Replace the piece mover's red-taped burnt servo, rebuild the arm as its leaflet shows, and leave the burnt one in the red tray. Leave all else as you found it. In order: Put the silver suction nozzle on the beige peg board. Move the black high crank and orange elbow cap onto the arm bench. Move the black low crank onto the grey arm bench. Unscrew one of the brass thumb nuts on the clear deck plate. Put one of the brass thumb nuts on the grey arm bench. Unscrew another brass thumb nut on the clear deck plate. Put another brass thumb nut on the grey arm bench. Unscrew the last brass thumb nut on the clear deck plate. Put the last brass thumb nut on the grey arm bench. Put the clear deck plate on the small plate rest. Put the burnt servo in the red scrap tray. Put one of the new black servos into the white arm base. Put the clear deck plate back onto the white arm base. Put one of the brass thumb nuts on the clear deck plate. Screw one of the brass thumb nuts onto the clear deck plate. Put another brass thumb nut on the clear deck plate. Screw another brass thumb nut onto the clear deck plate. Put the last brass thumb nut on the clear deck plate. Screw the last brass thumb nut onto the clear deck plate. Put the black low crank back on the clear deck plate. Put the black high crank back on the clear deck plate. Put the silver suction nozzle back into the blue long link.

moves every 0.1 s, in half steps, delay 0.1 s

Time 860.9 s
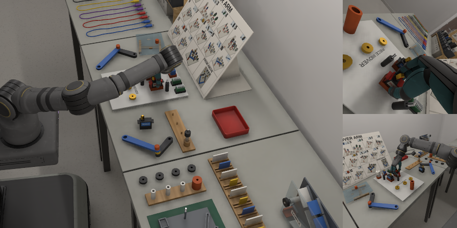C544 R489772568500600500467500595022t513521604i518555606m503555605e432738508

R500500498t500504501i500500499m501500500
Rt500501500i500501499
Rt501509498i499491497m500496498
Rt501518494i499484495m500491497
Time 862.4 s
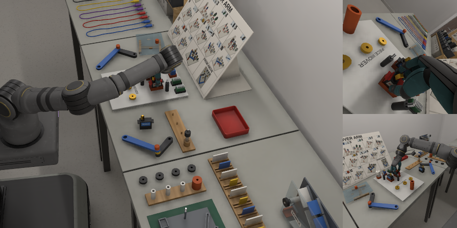C544 R489772569500600500468500595014t514524604i522551605m503551605e432738508

R500490498t502525489i494481492m501490496
R500488498
R500486498
R500486498
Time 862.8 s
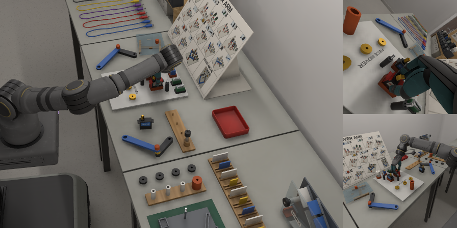C544 R489771568500600500468500595014t513525604i514551605m504551605e432737509

R500484498
R500486498
R500486498
R500486498
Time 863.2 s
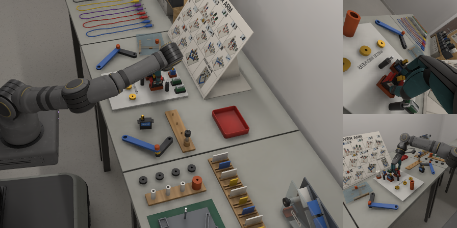C544 R489768568500600500467500594014t512524604i514551605m504551605e432736510

R500488498
R500492500t503526490i503482493m500492497
hold
hold
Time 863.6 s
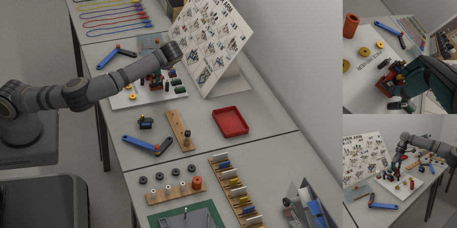C544 R489767568500600500467500595014t514524604i515551605m504550605e432736510

R500498500
hold
hold
R500474500
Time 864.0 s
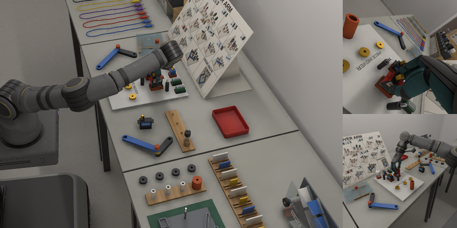C544 R489767568500600500467500595014t513524604i519550605m504551606e432736510

R500452498
R500430500
R502424498500502500500
R512436488500512500500
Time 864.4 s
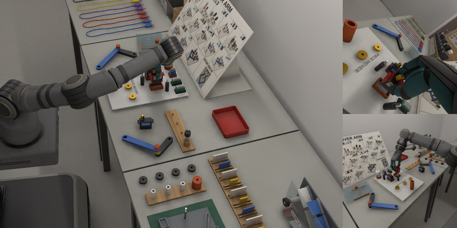C544 R489762568500600500467500595014t513524604i519550605m504551606e432734512

R524456474500526500500
R534474464500536500500
R540482460500540500500
R542484458500542500500
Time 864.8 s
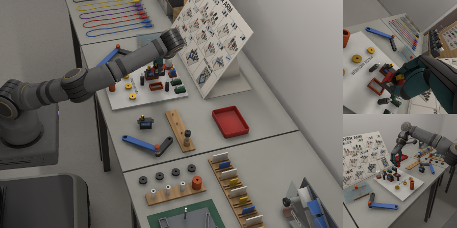C544 R492754566500600500477500597014t513524604i519550605m504551606e431731515

R542484458500542500500
R540488456500544500500e494498482
R540492454500544500500
R538498454500546500500
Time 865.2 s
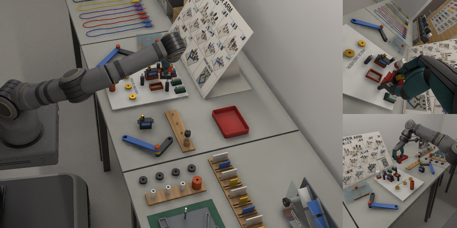C544 R498751559500600500499500600014t513524604i519550605m504551606e431730513

R540500452500546498500
R538502454500546498500
R538504454500546498500
R538504454500548500500
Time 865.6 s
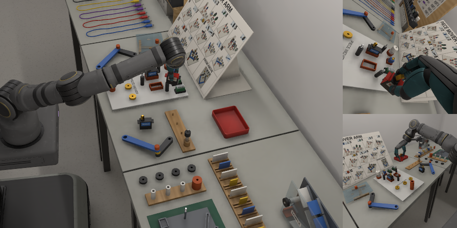C544 R505751551500600500526500597014t513524604i519550605m504551606e429729508

R538504452500548500500
R540502452500548500500
R540502452500546500500t504526489i497483493m500491495
R540502452500546500500
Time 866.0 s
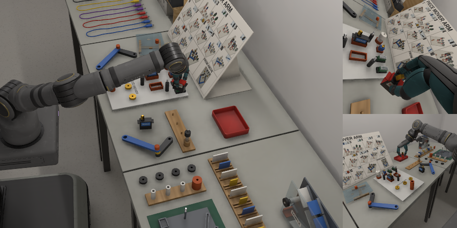C544 R511752544500600500549500587014t513524604i519550605m504551606e427728506

R538502454500546500500
R538500454500548498500
R538498458500548498500
R542500464502546494500
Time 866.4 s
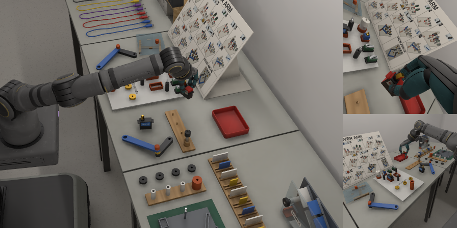C544 R516753538500600500567500575014t515524604i515551606m504550605e427728506

R546504472504544492500t501526490i501481492m500493497e498500494
R548508476506544488500
R548508478506544486500
R550510478506544484500
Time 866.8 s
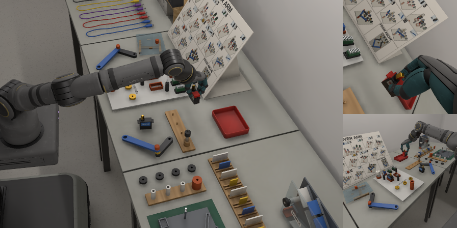C544 R523753533503600502583497556013t516524604i513551605m504550604e426727505

R550510480506542484500t500526490i504480492
R550510480506542484500
R550510482506542484500t499526489
R550508480506544484500
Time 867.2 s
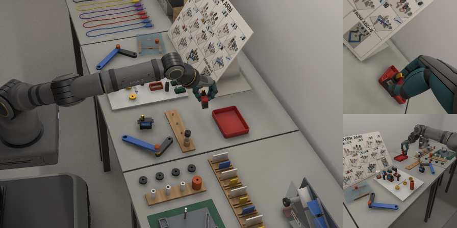C544 R530755530511599503593488536014t515524604i513551605m504550604e426727505

R550510482506542484500
R550516486504534484500t498525489i503480491
R548522492502524484500
R546528496502516484500i501481492
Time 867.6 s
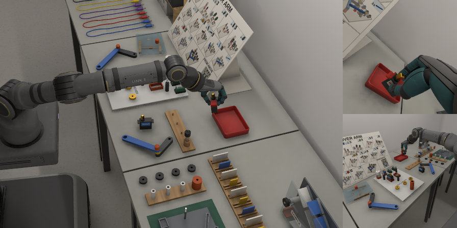C544 R538757527520598503597480514014t514524604i516551606m504550605e427727508

R546530498502512484500i495490496m499490496
R546530498502512484500t507527490i494494498
R544530496500510484500t509527490i497490496
R534530498500508488500t509526490i498487494
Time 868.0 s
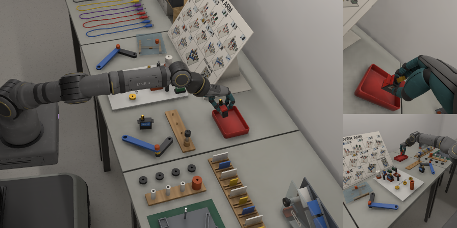C544 R546761527528596502596472506014t507524603i519549605m503553606e431731511

R522530500i498484493
R514534500
R510532502
R506524500
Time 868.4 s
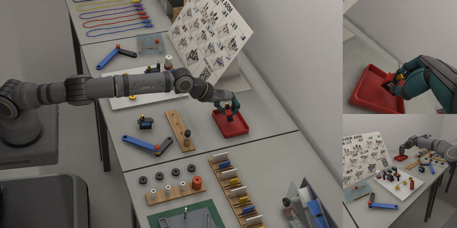C544 R551766527533594501594467503014t512525604i519551606m502552606e433735513

hold
hold
R500500500
hold
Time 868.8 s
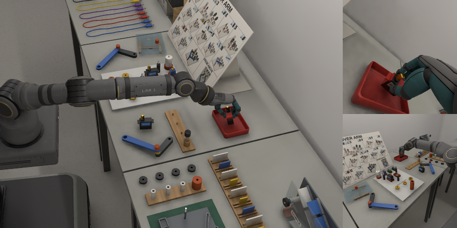C544 R551769527533594501594467503014t512525604i518551606m502552606e433736513

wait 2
R500502500
R500506500t505525490i498482493
R500510500
R500510498
R498510498
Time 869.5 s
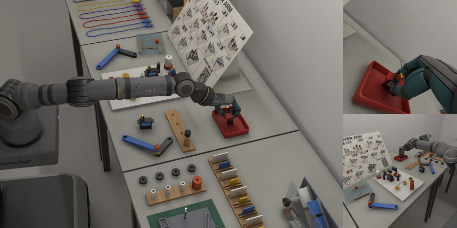C544 R551770527533594501594467503014t513524604i517551606m502551605e434736513

R500510498
R500510500
R500510500i500481492m502493497
R500512500
